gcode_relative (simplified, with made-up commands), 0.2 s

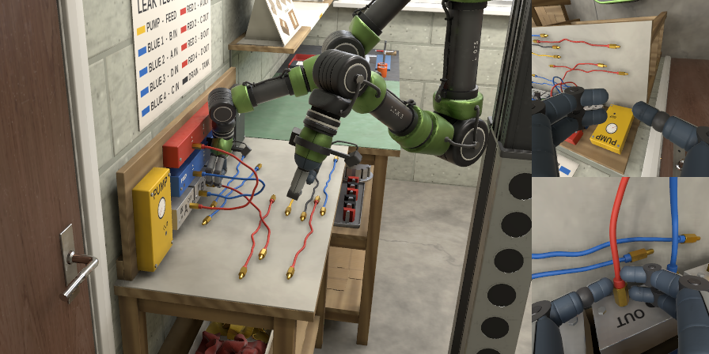R 633 -89 904, 7 34 -94, -2 94 34, 11, tips 0 -16 130, 12 8 132, -12 16 131. L 330 380 1143, 23 -38 -90, 17 92 -35, 24, tips 0 21 129, 12 -20 130, -12 -20 130. Base. Camera 184 1411 1614, 18 -90 -40, -98 -21 2

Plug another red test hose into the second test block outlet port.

T1 G91 G1 X4.3 Y0.0 Z0.2 A0.0 B0.0 C0.0 S1.5
T1 M100 (thumb) 0.0 6.5 -3.6
T1 M100 (index) 0.0 -1.6 -2.4
T1 M100 (middle) 0.0 -5.2 -1.9
T2 G91 G1 X0.0 Y0.0 Z0.0 A0.0 B0.0 C0.0 S24.1
